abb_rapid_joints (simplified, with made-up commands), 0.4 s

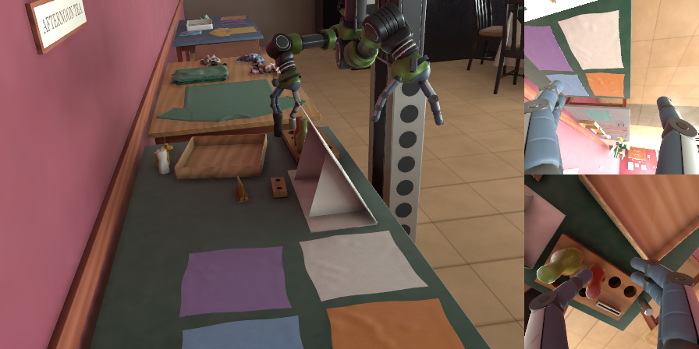R joints -20 -27 119 33 -97 67, 268 -99 175, 20 0 -98, 67 -73 14, 54, tips 0 -36 145, 12 35 147, -12 35 146. L joints 87 -20 139 -30 -88 -97, 66 556 343, 19 42 -89, -97 23 -9, 126, tips 0 75 145, 12 -74 147, -12 -74 147. Torso joints 839. Base. Camera 511 1633 743, -7 -90 -42, -99 11 -7
T_ROB_R: MoveAbsJ [-20.2,-27.5,119.2,32.7,-97.2,66.7], v10, fine, tool0;
T_ROB_R: g_MoveTo 53.7;
T_ROB_R: Set_thumb [0.0,-36.1,145.2];
T_ROB_R: Set_index [11.5,34.7,146.5];
T_ROB_R: Set_middle [-11.5,34.6,146.3];
T_ROB_L: MoveAbsJ [86.9,-20.3,138.9,-30.2,-87.7,-96.6], v10, fine, tool0;
T_ROB_L: g_MoveTo 126.1;
T_ROB_L: Set_thumb [0.0,75.2,145.4];
T_ROB_L: Set_index [11.5,-74.1,146.5];
T_ROB_L: Set_middle [-11.5,-74.1,146.5];
Set_torso [839.5];
Set_base [0.0,0.0,0.0];

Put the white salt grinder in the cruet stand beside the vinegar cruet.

T_ROB_R: MoveAbsJ [-19.9,-20.2,110.9,26.8,-92.7,47.5], v200, fine, tool0;
T_ROB_R: g_MoveTo 54.0;
T_ROB_R: Set_thumb [0.0,-36.4,145.2];
T_ROB_R: Set_index [11.5,35.1,146.6];
T_ROB_R: Set_middle [-11.5,35.0,146.3];
Set_base [-0.1,-0.1,0.0];
